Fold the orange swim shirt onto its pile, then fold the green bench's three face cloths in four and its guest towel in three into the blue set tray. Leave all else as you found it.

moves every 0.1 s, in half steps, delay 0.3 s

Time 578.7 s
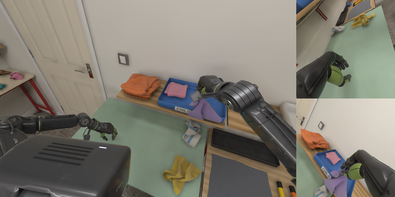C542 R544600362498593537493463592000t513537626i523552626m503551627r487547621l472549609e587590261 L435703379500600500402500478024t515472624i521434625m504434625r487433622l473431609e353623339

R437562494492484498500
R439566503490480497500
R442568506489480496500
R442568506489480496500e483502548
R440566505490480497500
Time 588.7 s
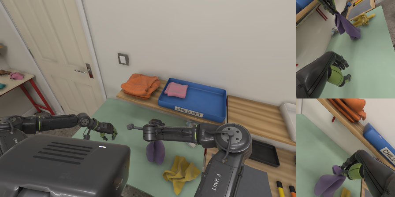C542 R504678374504599515526485595000t512537626i523551626m503552627r487547621l472549609e558601311 L435703379500600500402500478024t515472624i521434625m504434625r487433622l473431609e353623339

R511548534511500497500e506572510
R511548534511500497500e506576506
R511548534511500497500e499568506
R511548534510500499500e493562505
R508546534510500499500e493568501
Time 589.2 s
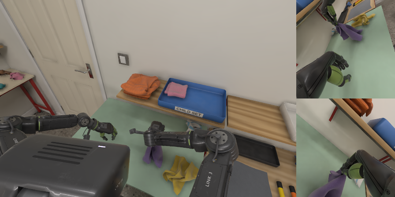C542 R507690383507597524527475593000t513542625i522546624m502553628r487547621l472549609e557618315 L435703379500600500402500478024t515472624i521434625m504434625r487433622l473431609e353623339

R509548533510500499500
R513546535510500499500
R515550536507500499500
R512546536505500498500
R512546536e471534507
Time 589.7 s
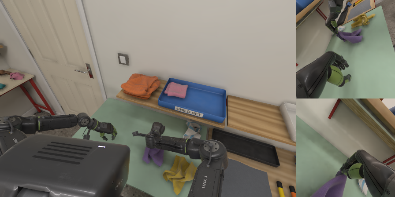C542 R510705394510594532527466590000t513542625i522546624m502553628r487547621l472549609e555634315 L435703379500600500402500478024t515472624i521434625m504434625r487433622l473431609e353623339

R513546535503500499500e468532508
R512542532504500500500e470532504
R509536528
R508526523503500499500
R506518515
